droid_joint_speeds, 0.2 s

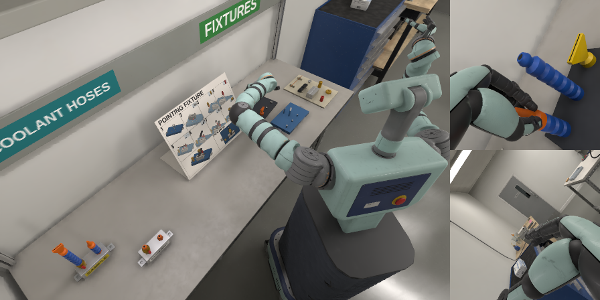R joints 72 37 6 127 114 136 -118, 499 -332 516, 98 8 17, 10 -99 -8, 81, tips 13 -10 103, 18 89 104, 3 90 105. L joints 89 53 -81 79 75 -80 95, 673 241 80, 6 11 -99, -95 -30 -9, 7, tips 13 -30 104, 17 -49 106, 3 -50 105. Torso joints 221. Base. Camera -358 578 982, 61 -12 -78, -19 -98 0

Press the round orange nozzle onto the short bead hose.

[0.00, 0.00, 0.00, 0.00, 0.00, 0.01, -0.01, 0.00, 0.000, 0.000, 0.000, 0.000, 0.000, 0.000, 0.000, 0.000, 0.000, 0.03, 0.01, 0.01, 0.01, 0.05, -0.05, 0.01, 1.00, 0.000, 0.000, 0.000, 0.000, 0.000, 0.000, 0.000, 0.000, 0.000, 0.000, 0.000, 0.000, 0.00]
